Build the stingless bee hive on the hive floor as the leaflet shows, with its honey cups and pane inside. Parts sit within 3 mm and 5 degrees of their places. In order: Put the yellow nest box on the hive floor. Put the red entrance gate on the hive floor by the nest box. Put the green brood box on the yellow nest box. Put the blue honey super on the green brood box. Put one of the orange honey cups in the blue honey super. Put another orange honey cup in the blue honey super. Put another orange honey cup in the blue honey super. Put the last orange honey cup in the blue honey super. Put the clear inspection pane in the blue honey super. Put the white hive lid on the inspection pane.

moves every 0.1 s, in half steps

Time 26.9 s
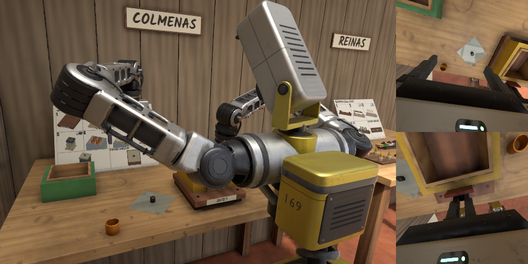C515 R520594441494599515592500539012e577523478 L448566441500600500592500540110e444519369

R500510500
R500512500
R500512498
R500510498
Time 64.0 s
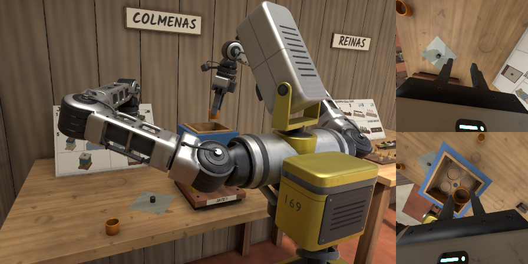C515 R513546470480598506533501595035e592514478 L443580455500600500461500592042e437534383

R423508486500510502500
R453518495
R479526499500502502500
R494518501
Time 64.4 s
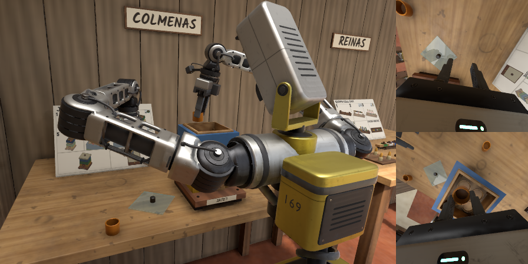C515 R501549468480598507537501593035e581515475 L443580455500600500461500592042e437534383

hold
R500500500
hold
hold
R502514501500502500500
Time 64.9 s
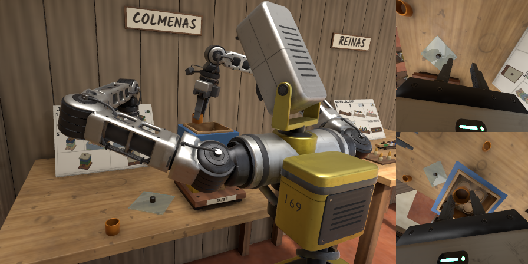C515 R501550468479598507537501593035e581515475 L443580455500600500461500592042e437535383

R505530505
R503544505
R499550504
R497548503
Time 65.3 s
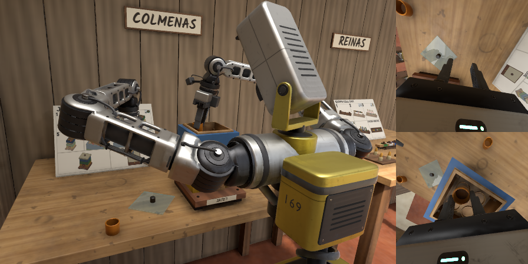C515 R502560469479598508538501593035e583519478 L443580455500600500461500592042e437535383

R497540503
R499530502
R500520502
R500516500
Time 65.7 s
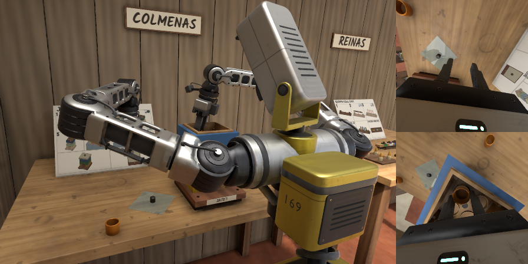C515 R501566469479598508538501593035e583521480 L443580455500600500461500592042e437535383

R500514500e500498500
hold
R500502500
hold
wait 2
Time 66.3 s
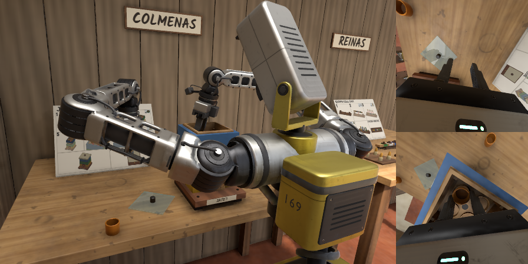C515 R501567469479598507538501593035e583521480 L443580455500600500461500592042e437534383

R500500500500500500514
R500500500500500500508
hold
hold
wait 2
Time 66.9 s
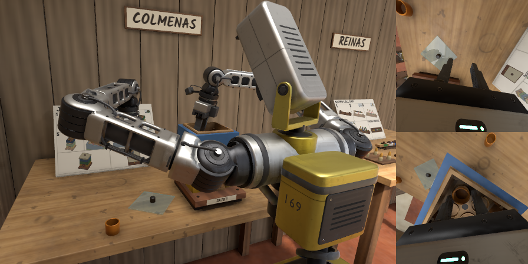C515 R501567469479598507538501593043e583521480 L443580455500600500461500592042e437534383

R504482499
R507460496
R515438494500500498500
R530430495500502498500
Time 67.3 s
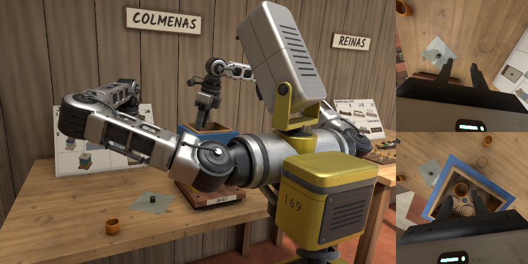C515 R504557468480598507538501593043e584518478 L443580455500600500461500592042e437534383

R557446497497508495500
R586470498495514489519
R610486502495518487500
R625490505492520485500
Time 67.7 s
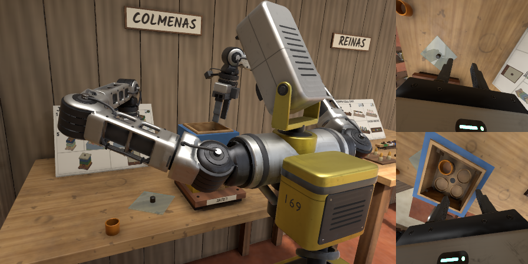C515 R523551468487599506548501588062e596514480 L443580455500600500461500592042e437534383

R631488505490522484500
R630486504490522484500e597498501
R630486504490522484500
R630488504490522484500
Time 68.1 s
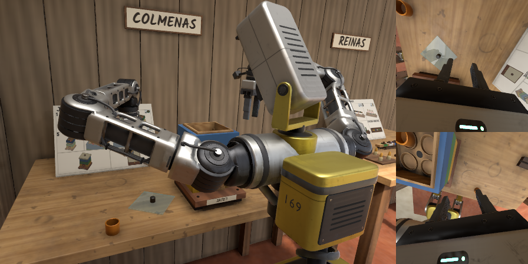C515 R551548469499600500561501579062e617514481 L443580455500600500461500592042e437535383

R626488503490522484500e599500476
R621492498488522484500e598502470
R608514495486524485500e584522482
R590546497486526485500e570540493
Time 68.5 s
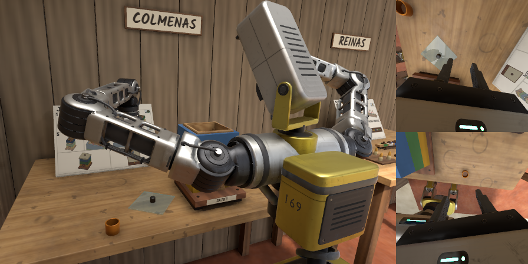C515 R576549468508599491574501567062e638517476 L443580455500600500461500592042e437534383

R557582497486524485500e548546503
R527608491485524487500e528546512
R511622493485522489500
R508624498485522489500
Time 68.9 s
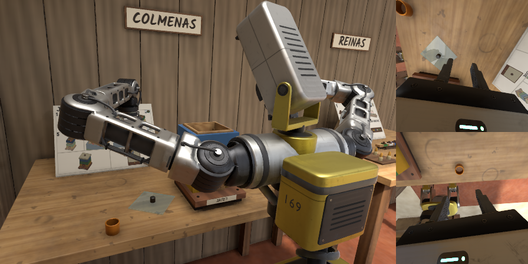C515 R581573467514597478584500554062e645527478 L443580455500600500461500592042e437534383

R506622499486522491500
R501616498488520493500
R501600494490516494500e499536515
R502580493493512496500e501538512
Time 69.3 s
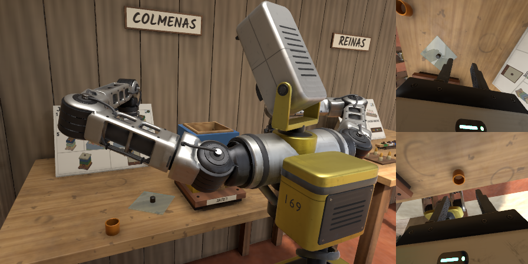C515 R582596466516593467591499541062e645538483 L443580455500600500461500592042e437534383

R501558498496508499500e500532508
R500540500
R498520500
R498506500500500500500
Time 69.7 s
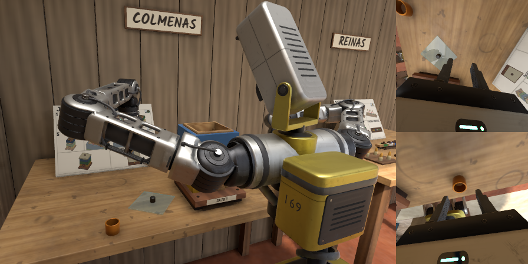C515 R582603466515593465592500539062e645542484 L443580455500600500461500592042e437535383

hold
hold
hold
R500514498
R497530497
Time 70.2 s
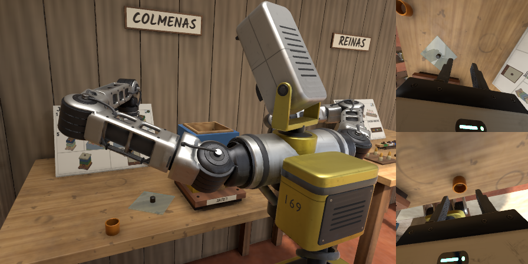C515 R582604466515592465592500539062e645543484 L443580455500600500461500592042e437535383

R497542497
R497542497
R498532499
R498522500
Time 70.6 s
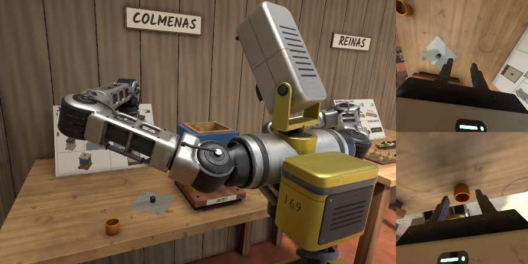C515 R581613465515592465592500539062e644546486 L443580455500600500461500592042e437535383

R499512502
hold
hold
R500500500500500500460
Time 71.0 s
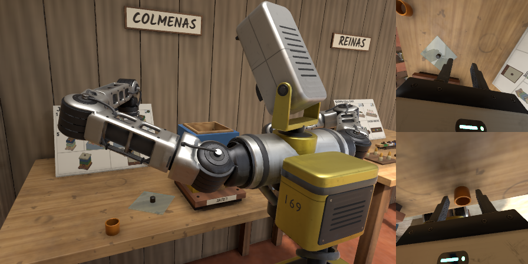C515 R581614466515592465592500539062e643547486 L443580455500600500461500592042e437535383

R500500500500500500460
R500500500500500500460
R500500500500500500490
R500498500500500500490
R500498500500500500490
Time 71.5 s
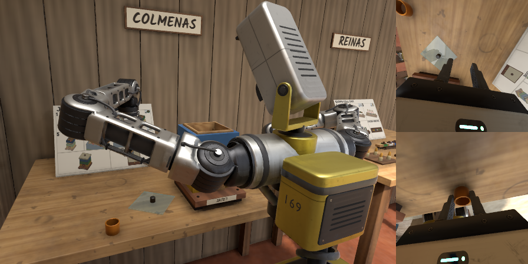C515 R581614466515592465592500539036e643547486 L443580455500600500461500592042e437535383

R500500500
hold
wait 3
R500484500
R500464500500502500500
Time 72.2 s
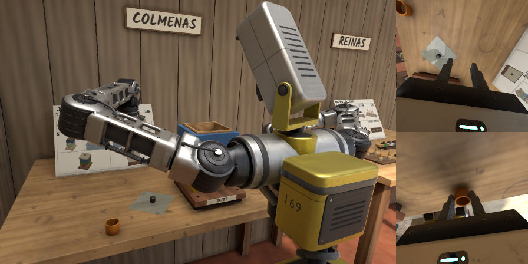C515 R581613466515592465592500539036e643547486 L443580455500600500461500592042e437535383

R500442500500508502500
R500424500500512500500
R500406500500514500500e516462482
R500392500500518500500e513456478
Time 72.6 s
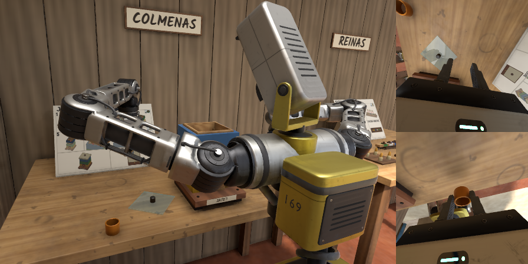C515 R581597466512593465595500532036e647541483 L443580455500600500461500592042e437535383

R498384500500520500500e509456479
R499382502500520498500e504460483
R499382502498518499500e498458484
R496382501498518499500
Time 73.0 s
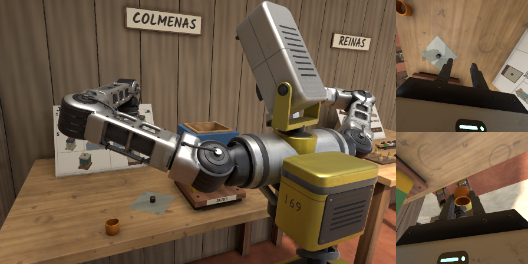C515 R581572466506593463598500518036e648532478 L443580455500600500461500592042e437534383

R485382499500520498500
R469388499500522500500
R443414493500522500500
R417444489500524500500e434446499
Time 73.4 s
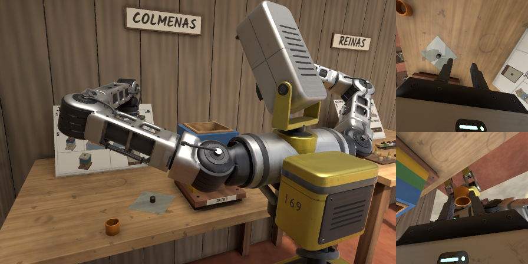C515 R575549465501593463600500502036e642521477 L443580455500600500461500592042e437534383

R394474487500522500500e418452503
R381494485500520500500e409460507
R376502491498520500500e403468507
R377502495499520502500
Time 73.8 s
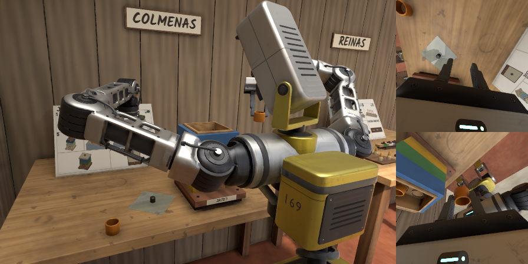C515 R551545463496593463599499487036e623512478 L443580455500600500461500592042e437534383

R377502493500520502500
R376502489500520502500
R379498486500520500500
R387496484500520500500
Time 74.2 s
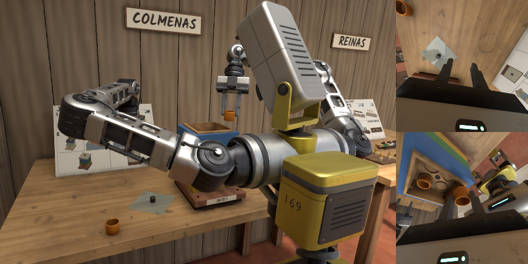C515 R525545460491593463596499473036e600509476 L443580455500600500461500592042e437534383

R402500485500518502500
R421508488500514502500
R452518495500508502500
R477526499
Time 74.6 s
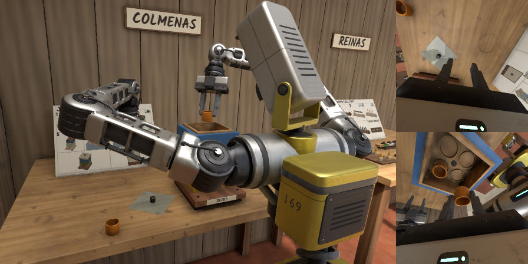C515 R508546458487593465593499464036e586509472 L443580455500600500461500592042e437534383

R492518502
hold
R500500500
hold
hold
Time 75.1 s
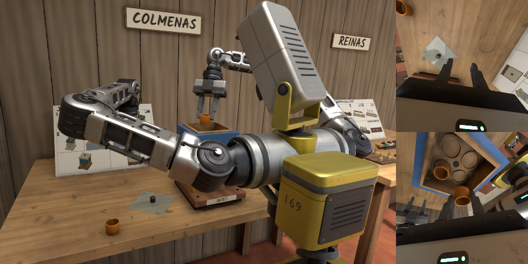C515 R507549458486593465593500463036e586510473 L443580455500600500461500592042e437534383

R500518500500502498500
R500536498
R500550498
R500554498
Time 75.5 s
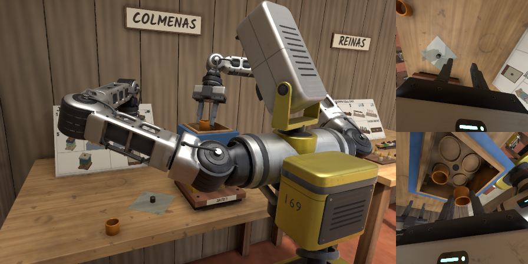C515 R507555458487593465593499463036e586512474 L443580455500600500461500592042e437534383

R499554496
R499548494
R498534499e499504502
R498522500
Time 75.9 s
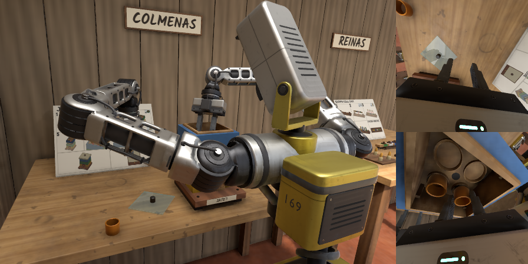C515 R507565457487593465593499463036e586514476 L443580455500600500461500592042e437534383

R498514500
R500512502
R500508502
hold
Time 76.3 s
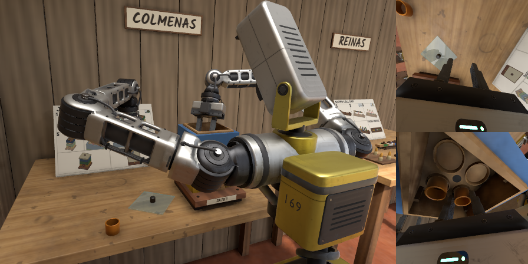C515 R506567457486592464593499463036e586515477 L443580455500600500461500592042e437534383

hold
R500500500500500500500
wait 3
R500500502500500500514
R500500502500500500508
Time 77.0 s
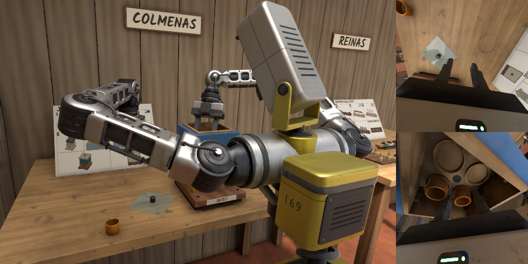C515 R506567457486592464593499463050e586515477 L443580455500600500461500592042e437534383

R500500500
hold
hold
hold
R503484505502500500500 L508502515501498498500
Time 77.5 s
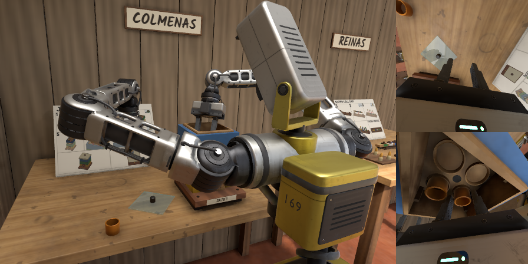C515 R506567457486592464593499463044e586515477 L443580455500600500461500592042e437534383

R505464511 L516506533503496495500
R505438513 L528514557504494491500
R505424511 L541522575505492488520
R508424508 L550528589507490486500
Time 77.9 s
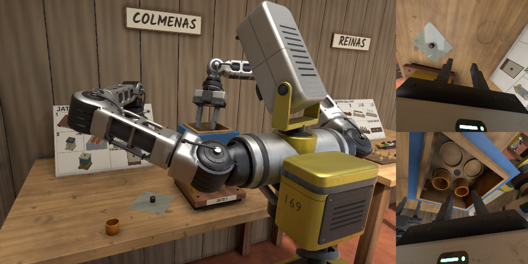C515 R507556459486593465593500463044e587512474 L448583466506600503457500590057e439534393

R516436506 L556528597508488484500
R537466510 L559528601508486484500
R562494518 L559528601511488485500e533506576
R589512530 L557532599511488485500e534514574
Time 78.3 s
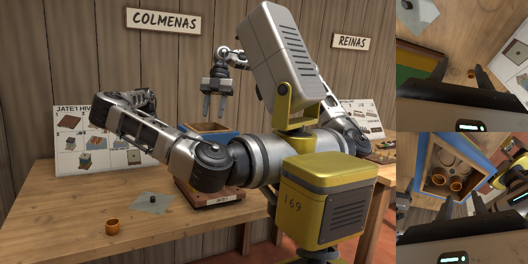C515 R515547462486593465593500463044e594509475 L461589487517598509449501586062e445535410

R608518538 L553532600511488485500
R612522537 L551532601511488485500
R611524533 L549528599511488487500
R613522532e603524502 L542526582512490489500
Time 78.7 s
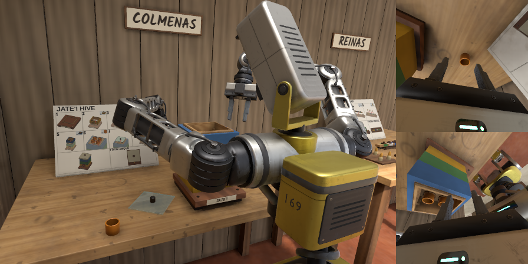C515 R538552469486593465593500462044e617512479 L472596508526595518441501581062e454542426

R616522536e604528496 L535526559508492492500
R616522536e599536493 L521528534505494495500
R612522537e592540488 L510526516
R596522532 L501518504502500500500
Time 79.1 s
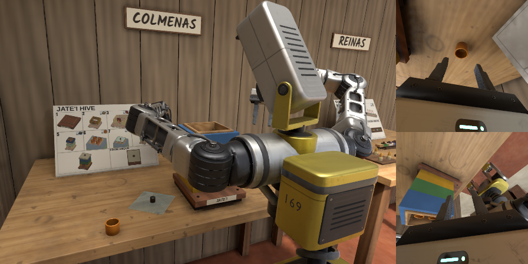C515 R563557477486593465593500462044e639520477 L477602517529593522438501579062e459547433

R578522526
R550528519
R525534510 L500500500
R507524504
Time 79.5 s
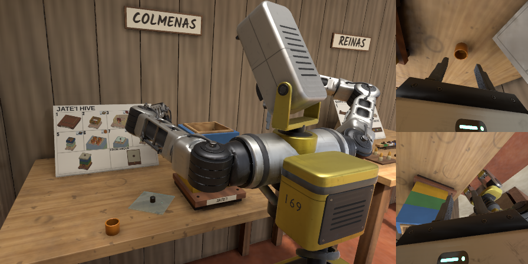C515 R575563481486593465593500463044e649527476 L477603517529593523438500579062e459547432

hold
hold
hold
L503516495
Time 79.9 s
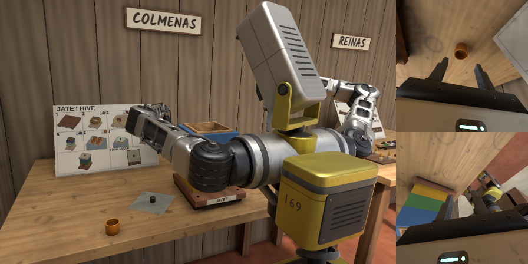C515 R575564481486593465593500463044e649527476 L477603517529593523438500579062e459547432

L506534490502500500500
L506548490
L501550496
L500540500
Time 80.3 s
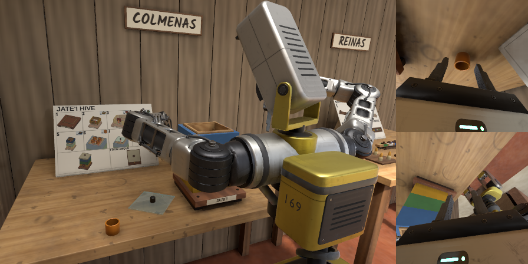C515 R575564481486593465593500463044e649527476 L478613515530593523438500579062e457551431

L499528502
L500512502
L500504500
hold
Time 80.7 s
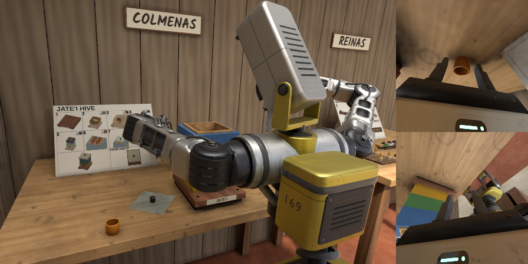C515 R575564481486593465593500463044e649527476 L478615516530593524438500579062e457553432

L498500500500500500460
L500500500500500500460
L500500500500500500460
L500500500500500500490
L500500500500500500490
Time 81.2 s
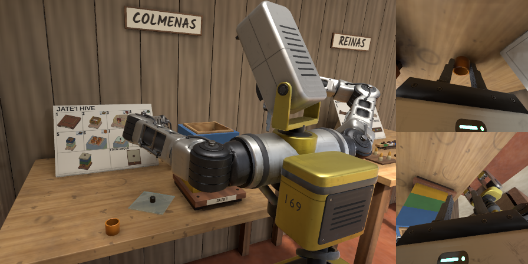C515 R575564481486593465593500463044e649527476 L478615516530593524438500579036e457553432

L500500500500500500490
hold
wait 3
L502484500
L502462500500504500500
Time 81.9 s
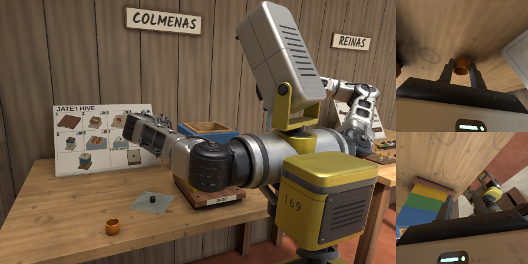C515 R575564481486593465593499463044e649527476 L478613516530593524439500579036e457552431

L502436500500510500500
L502416500500516500500
L504396499498522500500
L507382496498526500500
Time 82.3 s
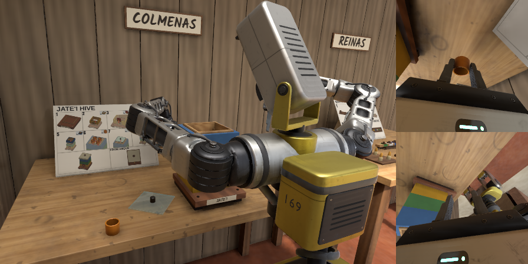C515 R575564481486593465593499463044e649527476 L479593515532593519450500586036e459546432

L517378494500528500500e539444515
L528382489500528500500
L547394474500528500500
L567410461500530500500
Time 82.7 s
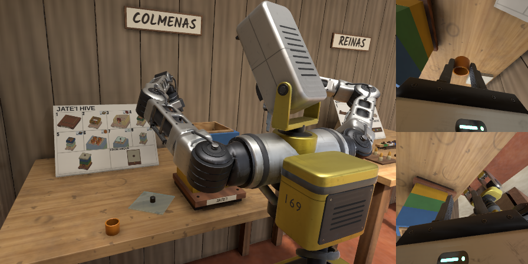C515 R575564481486593465593499463044e649527476 L486569511535593512469499595036e467534434

L579424452498528500500
L588432448498528500500
L586436438500528500500
L577434428500528498500
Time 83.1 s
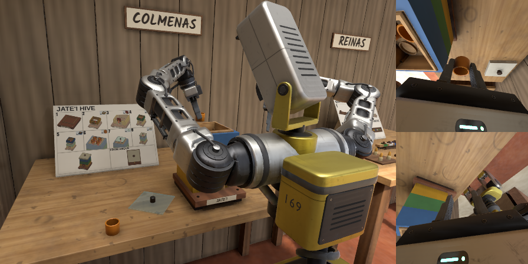C515 R575564481486593465593499463044e649527476 L505554499536593504490499599036e467525431

L562430417498528499500
L553430411498528499500
L539430404500528498500e488462460
L528434401500526500500
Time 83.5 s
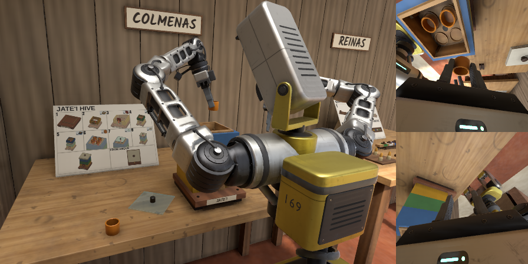C515 R575564481486593465593499463044e649527476 L515539479537593496511500599036e465518423

L517446409498524500500
L510466423498524499500
L509504444498524499500
L508542463498522500500
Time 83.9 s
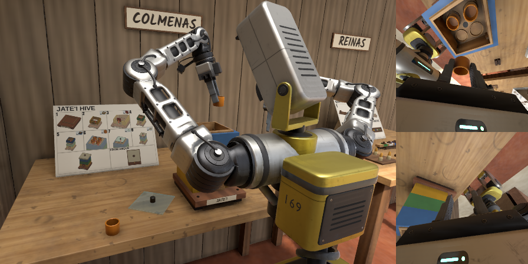C515 R575564481486593465593500463044e649527476 L518536464535593489528500596036e461515417

L506564480498518500500
L501570494500514498500e478526501
L498558499500510498500
L498538499500504500500
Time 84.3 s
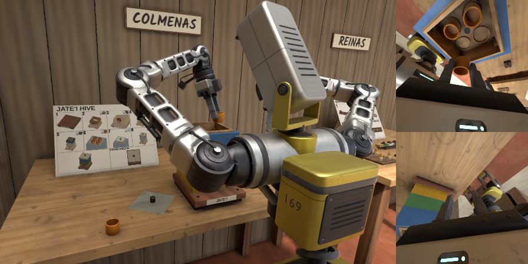C515 R575564481486593465593500463044e649527476 L518549463535593486537501593036e457521417

L500518498
hold
hold
hold
L496516501
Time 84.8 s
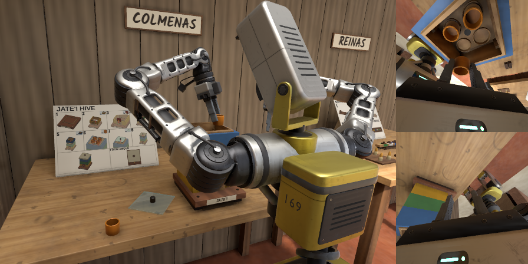C515 R575564481486593465593500463044e649527476 L518550462534593486537501593036e456522417

L492534502500502498500
L496548501
L501552498
L505550497
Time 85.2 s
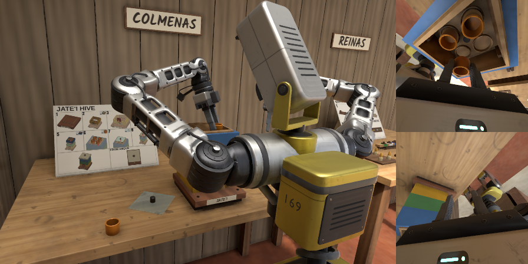C515 R575564481486593465593500463044e649527476 L517560462535593485538501593036e453526417

L505544497
L501532498
L500520498
L500514500
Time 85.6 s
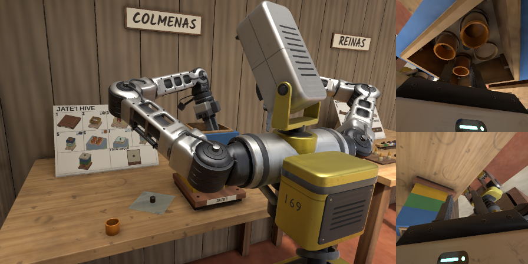C515 R575564481486593465593500463044e649527476 L518567462535593485538501593036e451529417

L500512500e500498498
hold
hold
hold
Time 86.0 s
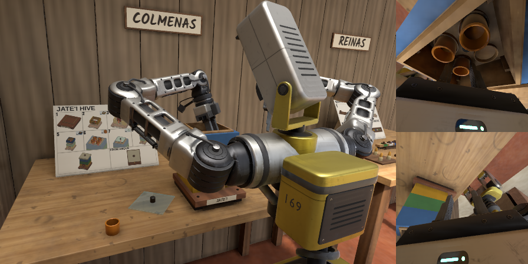C515 R575564481486593465593500463044e649527476 L518568462535592485537500593036e451529417

L500502498500500500515
L500502498500500500507
L500500500
hold
